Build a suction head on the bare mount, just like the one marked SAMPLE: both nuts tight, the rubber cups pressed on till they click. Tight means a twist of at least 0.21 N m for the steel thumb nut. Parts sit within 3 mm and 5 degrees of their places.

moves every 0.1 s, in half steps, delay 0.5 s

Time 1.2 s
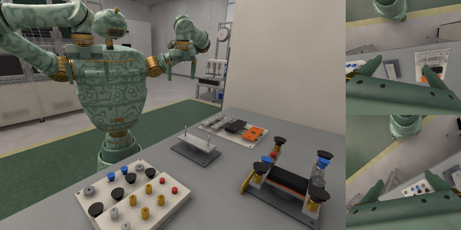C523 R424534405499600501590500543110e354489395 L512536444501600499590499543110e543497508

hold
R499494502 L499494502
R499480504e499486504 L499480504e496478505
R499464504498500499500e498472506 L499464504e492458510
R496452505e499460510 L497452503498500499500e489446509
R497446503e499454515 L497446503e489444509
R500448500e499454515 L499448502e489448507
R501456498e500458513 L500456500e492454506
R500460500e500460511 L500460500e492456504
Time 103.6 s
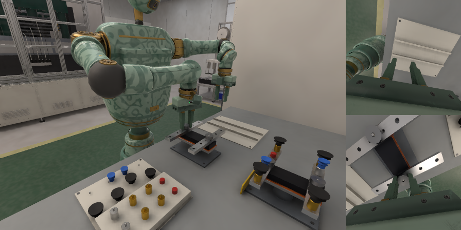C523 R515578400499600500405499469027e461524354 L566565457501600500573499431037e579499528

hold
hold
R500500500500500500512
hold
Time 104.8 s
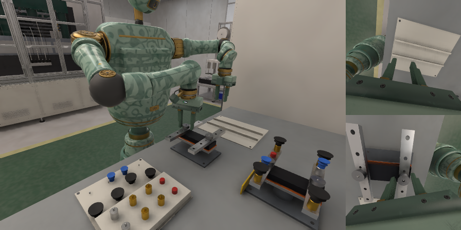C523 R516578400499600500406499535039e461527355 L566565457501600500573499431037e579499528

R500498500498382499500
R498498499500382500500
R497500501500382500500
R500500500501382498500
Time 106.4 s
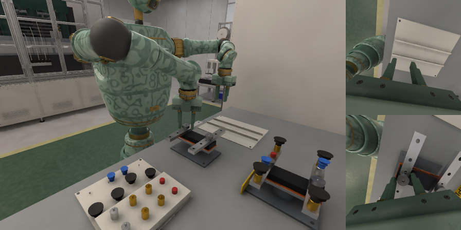C523 R515578400499600500600501503039e466498355 L566565457501600500573499431037e579499528

R500498500500448500478
R500500500500478500500
hold
hold
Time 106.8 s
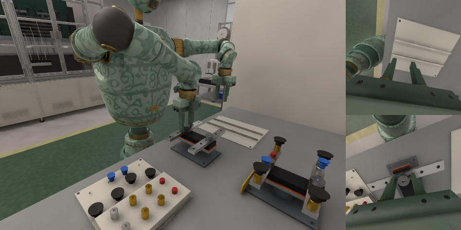C523 R515578400500600500557500582039e468492357 L566565457501600500573499431037e579499528

R498500499500526500500
R498500499500572500500
R500500500500604500500e494526492
R500500500502612501500
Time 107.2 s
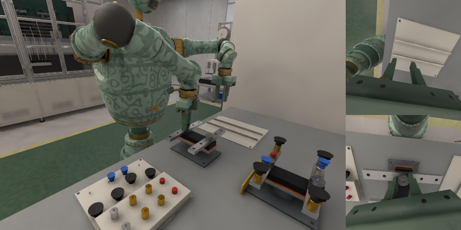C523 R516578400500600500542500591027e468491357 L566565457501600500573499431037e579499528

R500500500502612501500
R500500500500614500500
R500500500500614500500
R500500500502614501500
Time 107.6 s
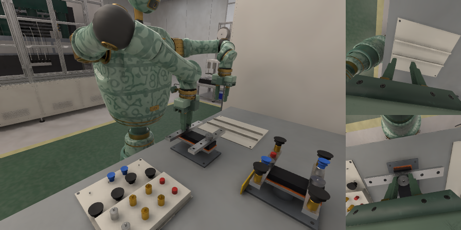C523 R516578400500600500578501562027e467494356 L566565457501600500573499431037e579499528

R500500500502614501500
R500500500502614501500
R500498500502612501500
R500498500502614501500
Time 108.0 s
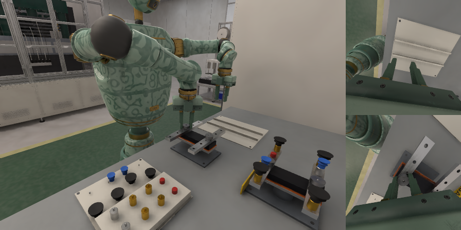C523 R516578400500600499598500482027e466499355 L566565457501600500573499431037e579499528

R500498500502614501500
R500498500502614501500
R500498500502612501500
R500498500502614501500
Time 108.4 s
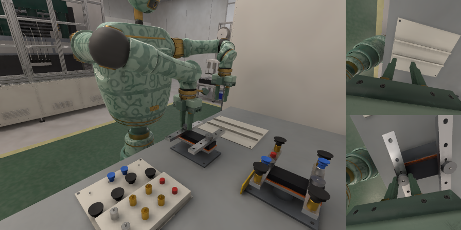C523 R516578400499600499542500409027e465505354 L566565457501600500573499431037e579499528

R500498500502614501500
R500498500502614501500
R500498500501614498500e490542503
R500498500501612498500
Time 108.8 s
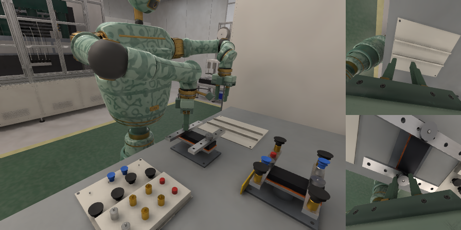C523 R515578400499600499469499405027e464511353 L566565457501600500573499431037e579499528

R500498500502612501500
R500498500502614501500
R500498500501588498500
R500498500500542500500
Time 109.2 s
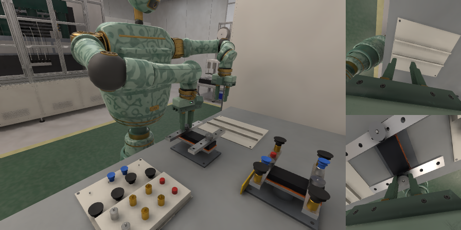C523 R515578400499600500407499462027e462519354 L566565457501600500573499431037e579499528

hold
hold
R500498500500500500512
hold
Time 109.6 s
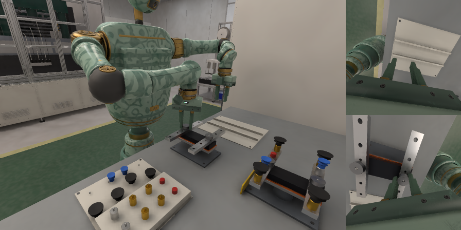C523 R515578400499600500408499538027e461526355 L566565457501600500573499431037e579499528

hold
hold
R499500502500490500500
R499500502500450500500
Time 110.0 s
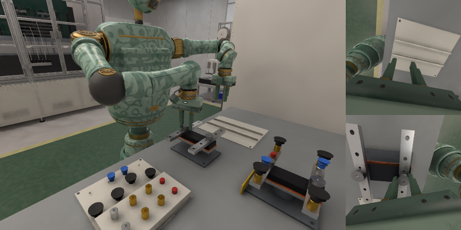C523 R515578400499600500410499543032e461527355 L566565457501600500573499431037e579499528

R497498501500406500500
R498498499501384498500
R500498500501382498500
R500498500500380500500
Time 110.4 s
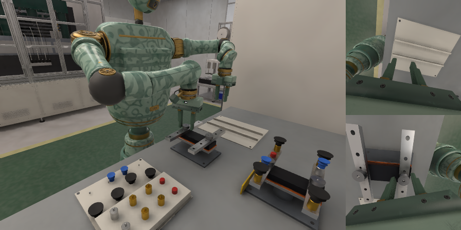C523 R516578400499600500407499536039e461526355 L566565457501600500573499431037e579499528

R499500502498382499500
R497500501500382500500
R498498499500380500500
R500498500501380498500
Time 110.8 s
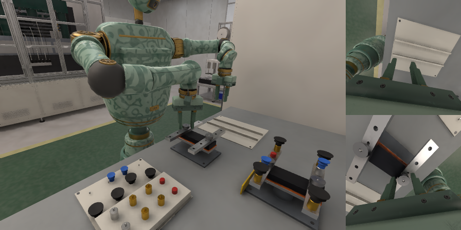C523 R516578400499600500407500464039e462519353 L566565457501600500573499431037e579499528

R500498500501382498500
R498498499500382500500
R497500501498382499500
R499500502498382499500e504478501
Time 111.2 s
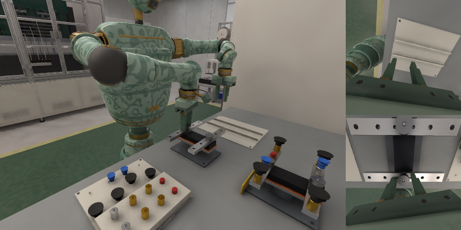C523 R516578400499600500481500402039e464511353 L566565457501600500573499431037e579499528

R500498500500382500500
R500498500500380500500
R500498500500382500500
R500498500500382500500
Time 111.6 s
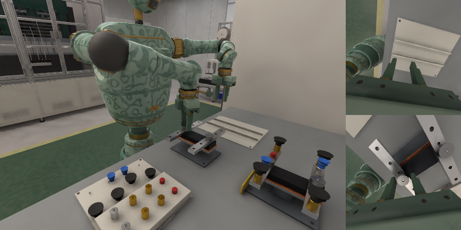C523 R515578400500600499565500424039e465504354 L566565457501600500573499431037e579499528

R498500499500382500500
R498500499500382500500
R500498500500384500500
R499498502500406500500
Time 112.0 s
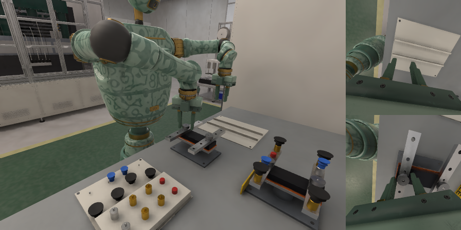C523 R516578400500600500600500492039e466498355 L566565457501600500573499431037e579499528

R499500502500432500478
R498500499500464500500
R498498499500488500500
hold
